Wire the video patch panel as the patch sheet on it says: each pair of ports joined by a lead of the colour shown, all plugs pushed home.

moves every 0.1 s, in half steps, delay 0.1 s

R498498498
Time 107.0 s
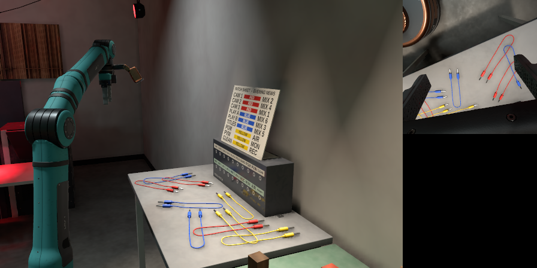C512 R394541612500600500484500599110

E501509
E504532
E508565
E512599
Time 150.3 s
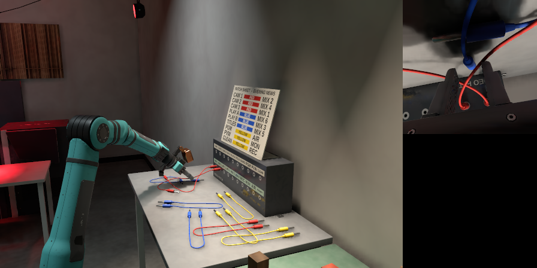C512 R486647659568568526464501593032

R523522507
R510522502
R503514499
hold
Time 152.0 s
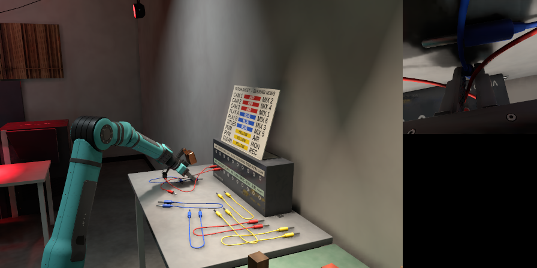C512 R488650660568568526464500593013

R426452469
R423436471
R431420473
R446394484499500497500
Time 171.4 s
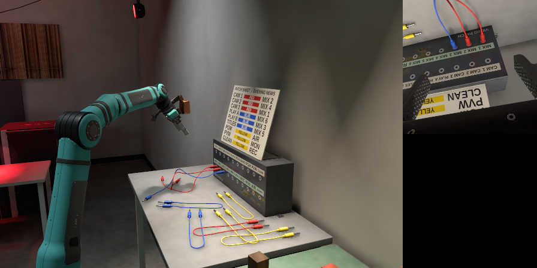C512 R476583649551584519465500594110

R487550499505476493500
R482572501506464492482
R477598503507452490500
R472612501508444488490
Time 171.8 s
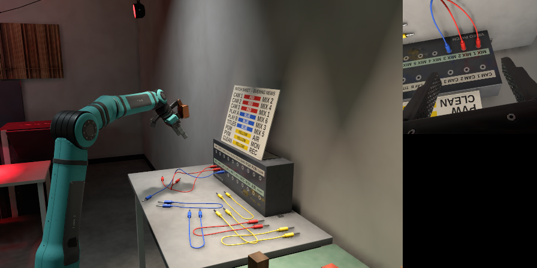C512 R475590649551582527454500589071

R468624502510440487500
R469626502514436488500
R465628504514436491500
R465626503514438492500
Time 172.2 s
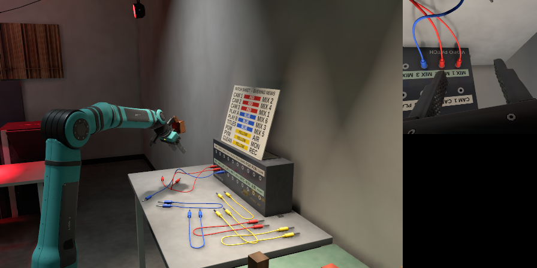C512 R470611650544577547427500568061

R468614502512444493500
R474598500513452494500
R479572499512462496500
R484552498510472498500
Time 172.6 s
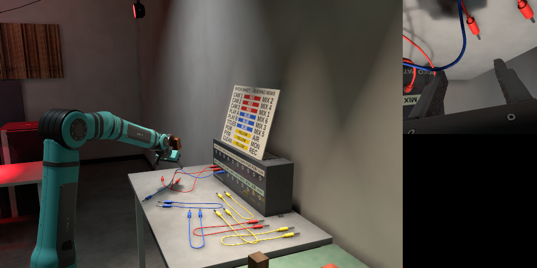C512 R465631651528571565408500540061

R491530499506484498500
hold
R498502499
hold
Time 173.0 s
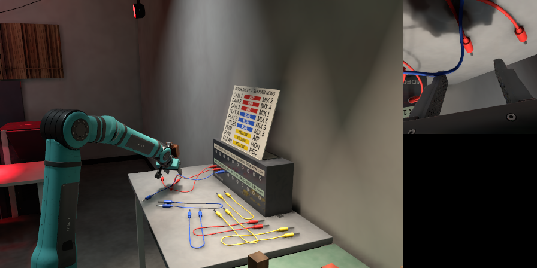C512 R463638651521568570404500528061

hold
hold
R500508508500498500470
R504520522
R511538536
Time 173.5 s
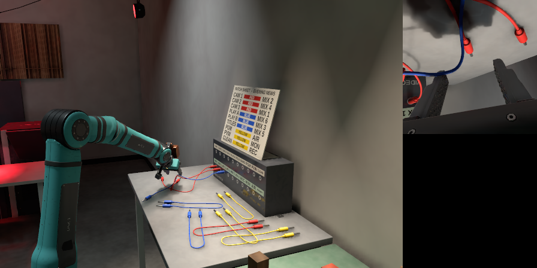C512 R463639651521568571404500528049

R512548542501500502500
R510550537501500502500
R507544525
R502534514
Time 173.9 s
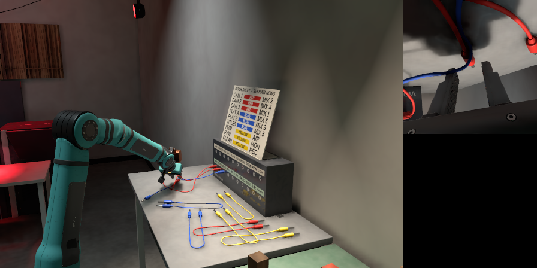C512 R465647658520568570404500527031

R500524508
hold
hold
hold
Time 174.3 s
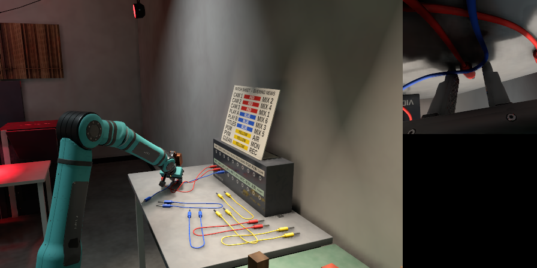C512 R466652660520568571404499527031

hold
R498498499500500500468
hold
hold
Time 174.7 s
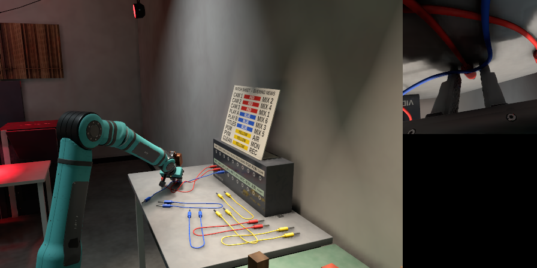C512 R466652660520568571404499527016

hold
hold
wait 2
R499486498
R499474498
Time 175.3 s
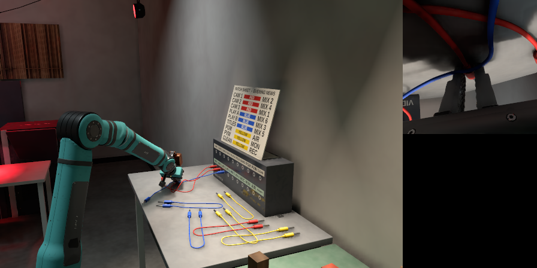C512 R466652660520568571404500527013

R506450500500506500500
R515434502500514500500
R527424507500524500500
R538422509500532500500
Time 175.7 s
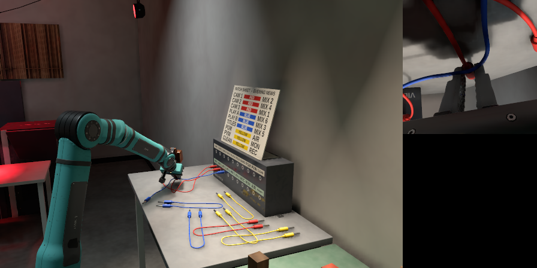C512 R467646660521568570405499530013

R546424509499538498500
R554428510499546498500
R561428511499552498500
R567428513501556497500
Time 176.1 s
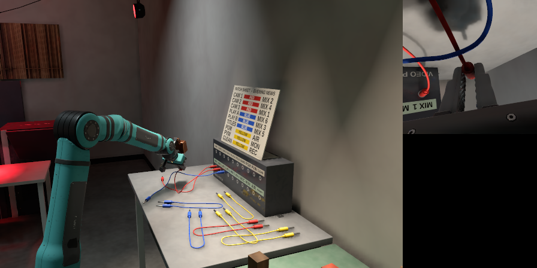C512 R473635662533569565411499546013

R578422516501566497500
R588416517500574497500
R592422518500574497500
R587438518500564497500
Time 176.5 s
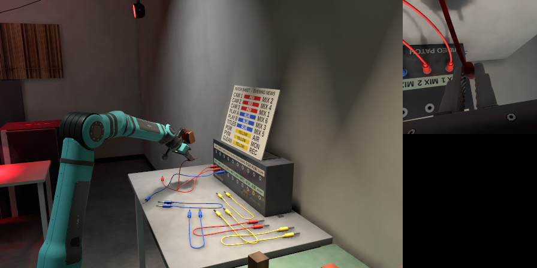C512 R487622665555569547436500577013

R575464517499546497500
R560486514501530498500
R543500511
R527504507
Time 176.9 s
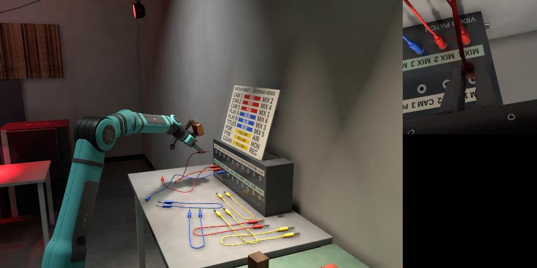C512 R500614668567568528462500592013

R514504503
hold
hold
hold
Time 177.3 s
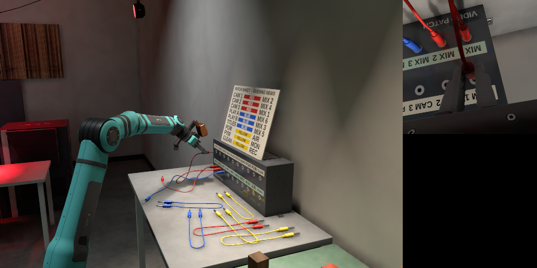C512 R504616670568568526464500593013

R506494500499500502500
R516494502
R524494505
R527496508
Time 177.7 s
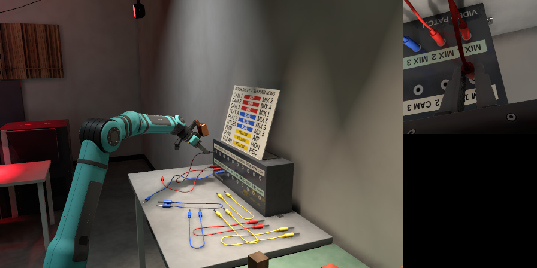C512 R506615670568569526464500593013

R531496510
R534498511
R534496511
R532496510
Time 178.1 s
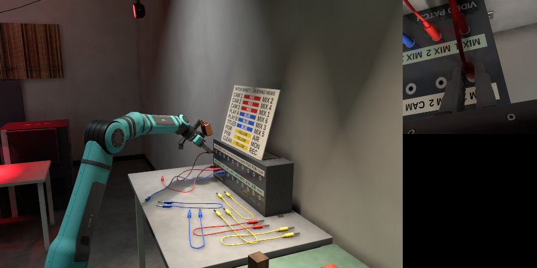C512 R510615672567569526464500593013

R527496508
R524496509
hold
hold
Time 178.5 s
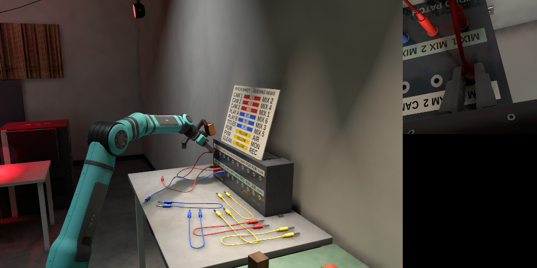C512 R514615673567570525465500594013

R503496499
R497496497
R495496496
hold
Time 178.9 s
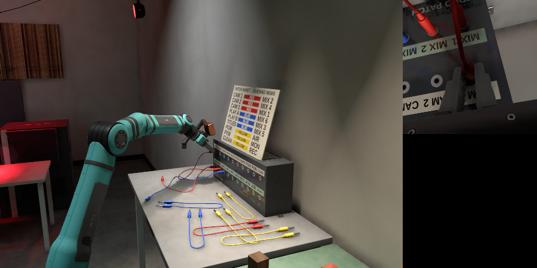C512 R514615673567569526464500593013

hold
hold
hold
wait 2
R499496497
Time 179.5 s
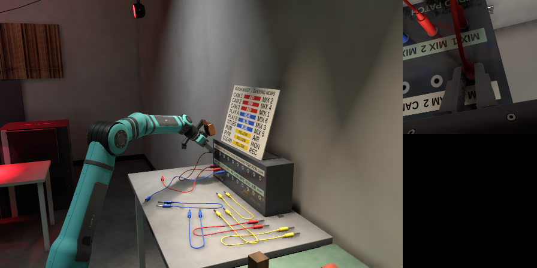C512 R514615673568569526464500593013

R499496497500500500513
R497494497
R495490496500500500516
R483482494
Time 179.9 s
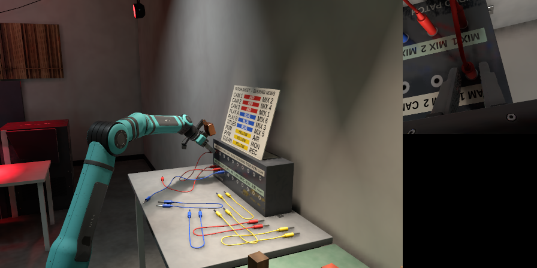C512 R514615673568569526464500593026

R468476488500496500503
R443472480500486500500
R420476475499474502506
R393488471499456502500
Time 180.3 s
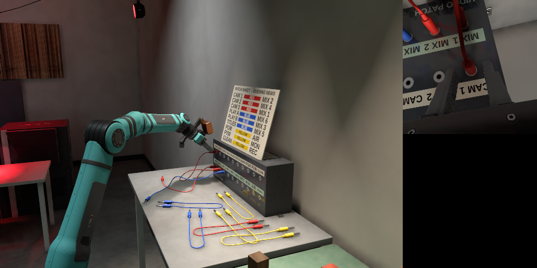C512 R511613672567569527463500593034

R372508467499440502507
R358526464499428502500
R350534462498420503508
R353538463497420503500
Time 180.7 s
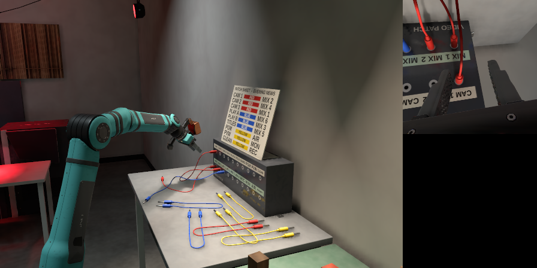C512 R490613667555570546436501577047

R361538466497424503504
R373544469498428504500
R386550476498430504500
R398558478497432503500
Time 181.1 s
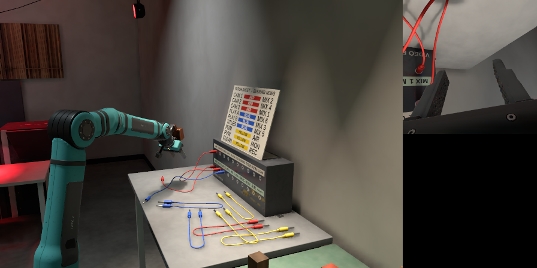C512 R466620661530572563409501541059

R410568484497434503500
R423574487495436503500
R443564493496448503500
R462550495496462502500
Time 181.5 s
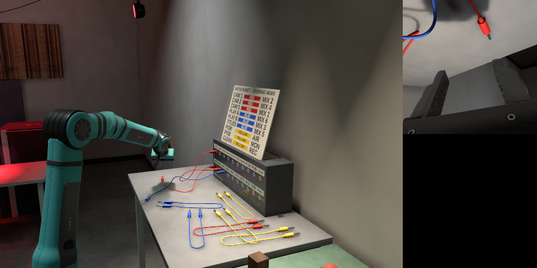C512 R451632658503573568400501504059

R478528497498478502500
hold
R496502498500496500500
hold
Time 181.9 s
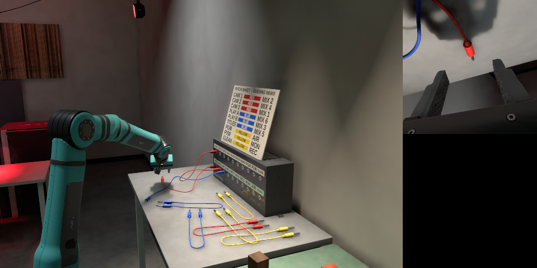C512 R446639658491575566401500487059

hold
hold
R497508510500500500473
R495520523
R495538540
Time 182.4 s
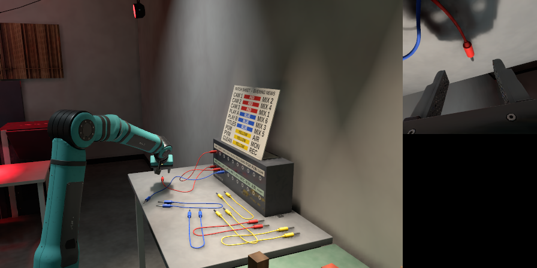C512 R446639658491574566401500486055

R493548548
R493550539
R494544527
R496534516
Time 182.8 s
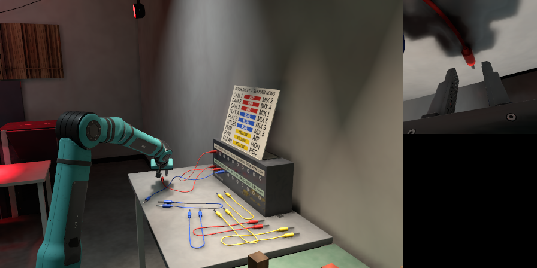C512 R445647665491575566401500486032

R497524508
R497514504
hold
hold
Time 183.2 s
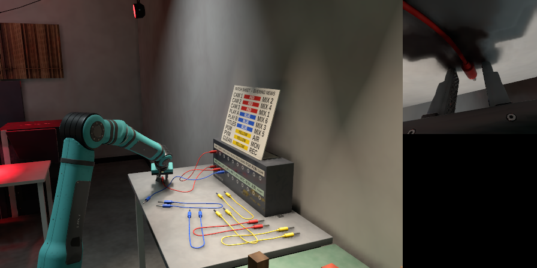C512 R445652668491575566401500486032

hold
R500498498500500500468
hold
hold
